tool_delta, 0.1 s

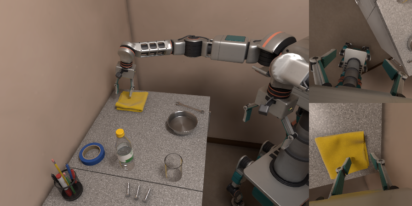R -229 744 1017, -23 97 3, -97 -23 12, 66. L 344 606 534, 0 100 0, -52 0 85, 144. Camera 817, -5 64 77, 100 7 0

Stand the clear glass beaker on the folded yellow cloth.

R517493442501501503530 L500500500
